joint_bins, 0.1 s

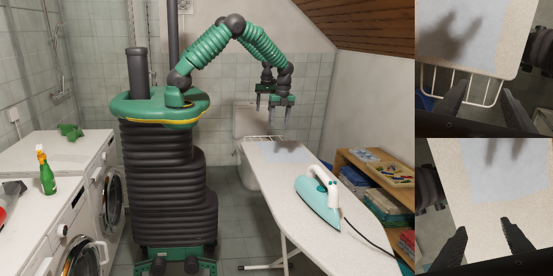R joints 1 40 13 92 -11 49 -74, 536 -134 1097, -1 0 -100, 100 0 -1, 58. L joints -2 39 7 94 -6 48 -77, 531 137 1095, -1 0 -100, -100 -1 1, 57. Torso joints 821. Base. Camera 117 -1337 1524, 5 92 -38, 100 -6 0

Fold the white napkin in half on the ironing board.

127 142 127 115 126 127 128 134 128 141 127 117 127 126 128 131 128 128 128 128
